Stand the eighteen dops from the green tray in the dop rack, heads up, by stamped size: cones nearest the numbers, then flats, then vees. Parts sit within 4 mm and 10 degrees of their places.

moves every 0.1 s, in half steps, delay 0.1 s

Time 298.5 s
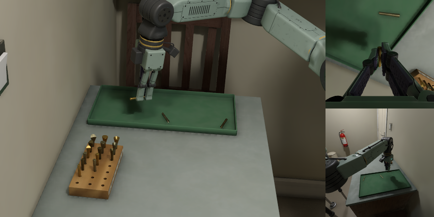C529 R494670588486599502549509413007e576620638

R495490472506466513500e502498500
R493492469509466515500e500496500
R493494469510468514500e498498498
R492494465510468514500e495496497
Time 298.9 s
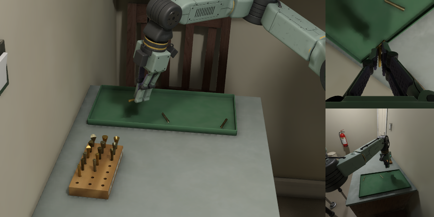C529 R492668582475597504568520429007e576620638

R492498465510468514500e495498497
R492498463510468514500e493496495
R492500461513468516500
R492502461515470516500
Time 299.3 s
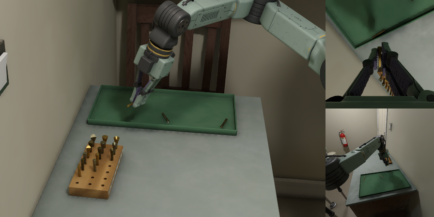C529 R491668574463593505579534449007e575619636

R490502461515470516500
R490500461517470515500
R489498459517472515500
R489498459519472515500
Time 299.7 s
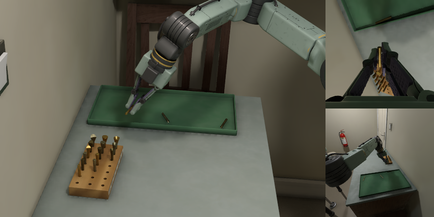C529 R488668565452587507583548473007e571618634

R490500461519472515500e485484482
R491500459519472515500e485482480
R493498457521474517500e484484478
R493500459521474517500e482484477
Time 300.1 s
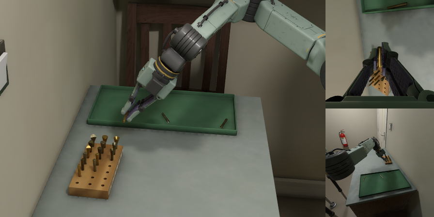C529 R486668556441580508580560498007e568614629

R492500461523474515500e480484477
R494498461523476515500
R493500459525476516500
R494500461525478516500
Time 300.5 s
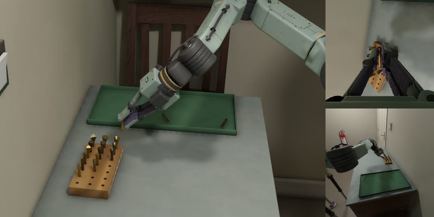C529 R484668548430571510571567523007e563611624

R494500461525478514500e475502472
R494498461527478514500e471516474
R494498464527480514500e473508472
R494498464529480516500
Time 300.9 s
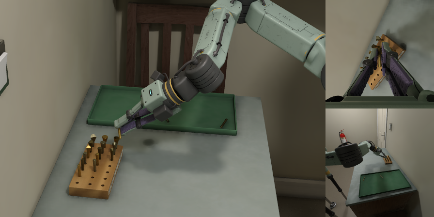C529 R483667539422561511558566547007e557612617

R493496467529482516500e477502469
R495496468529482514500e475516472
R495498470529484514500e479504471
R495498470531484515500
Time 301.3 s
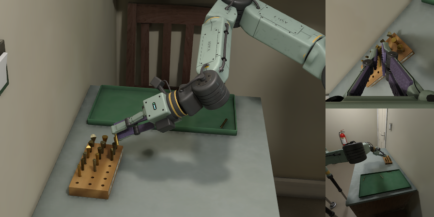C529 R481667532414550512543559568007e552612610

R495498472531484513500e480500467
R494498477530486511500e480514475
R494500479533488513500e483506470
R495500481533488513500e486490466
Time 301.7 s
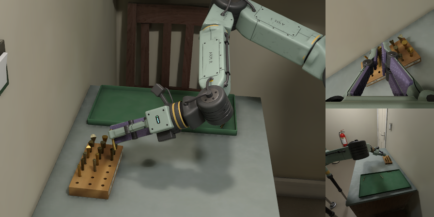C529 R480667527408538513530544584007e548613604

R495496483534488513500e487498472
R496498488534488511500e487512482
R498506490534490511500e488508478
R499508494532492511500
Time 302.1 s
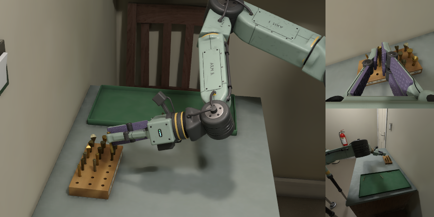C529 R479667524405527513520523595007e545613598

R499510494534492511500
R499514496531494513500
R500520498525496516500
R500526500515498516500
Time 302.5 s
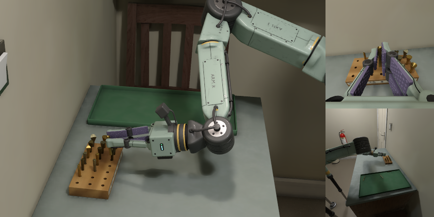C529 R479670523402514513514503599007e543613591

R500528502506500511500
R500524502501500506500
R500520500
R500516500
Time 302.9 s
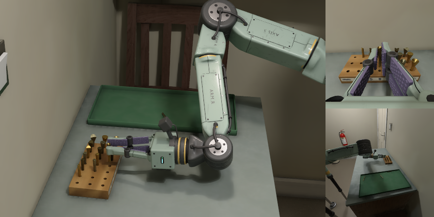C529 R479675523401508513513501599007e541617589

R500510500
hold
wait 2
R500502502
R500504502
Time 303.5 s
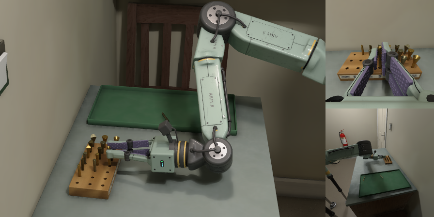C529 R479676523401508513513501599007e541618589

hold
hold
hold
R502500500496502501500
R502500500494502501500
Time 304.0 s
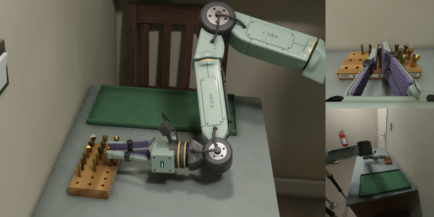C529 R479677524401508513514501599007e540619589

R500500498494500501500
hold
hold
hold
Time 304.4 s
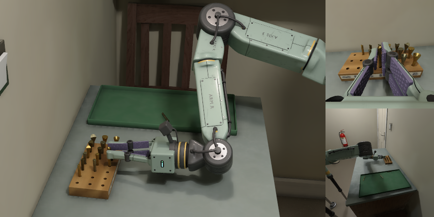C529 R479677523401508514514505599007e540620589

R500500500504500499500
R500500500506500499500
hold
hold
hold
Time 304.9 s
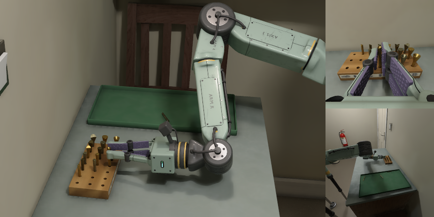C529 R479677523401508514514502599007e540619589

R498500500
hold
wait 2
R500508500
R500512500
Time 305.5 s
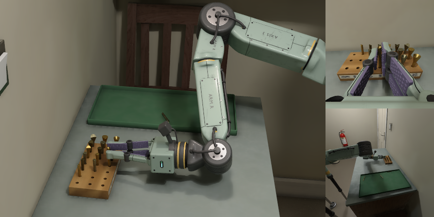C529 R479677523401508514514502599007e540620589

hold
R502502500
hold
R500502498
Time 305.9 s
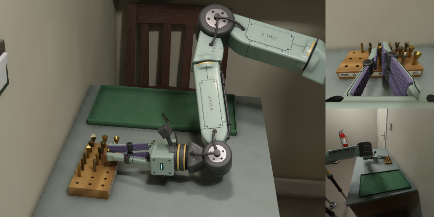C529 R479678523401508514514502599007e540620588

hold
R498506500e499496494
R498510502
hold
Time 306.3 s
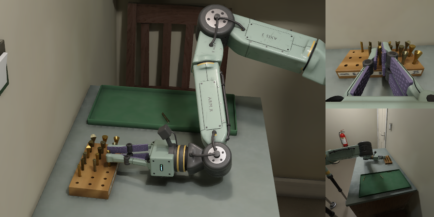C529 R479679523401508514514502599007e540620588

R500504500502500500500
hold
hold
R500500500500500500514
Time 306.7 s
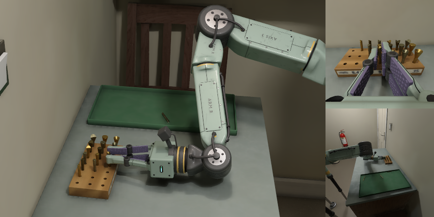C529 R479680523401508514514501599007e540620587

R498500500500500500505
hold
hold
hold
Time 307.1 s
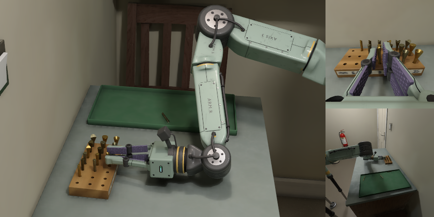C529 R479680523401508514514501599012e540621587

hold
R502498500
R514498498
R526494496
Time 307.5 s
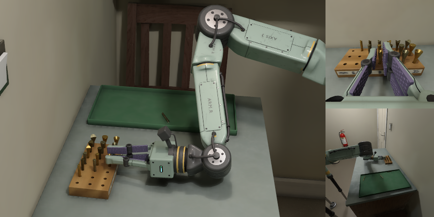C529 R480680523401508514514501599012e540620587

R527478493
R524462496
R514470498
hold
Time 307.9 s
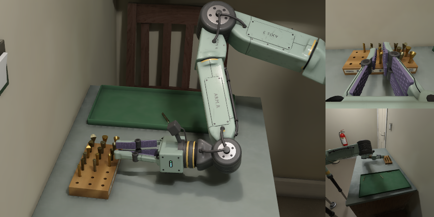C529 R485674522401508514514501599012e541617588

hold
hold
R500486500499500492532
R498472500495500485500
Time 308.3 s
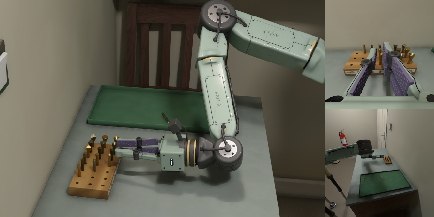C529 R485673522402511514514501599013e541616589

R498468502487502480500
R501474504478504477500
R501478508472506478500
R500482514472506478500e522492545
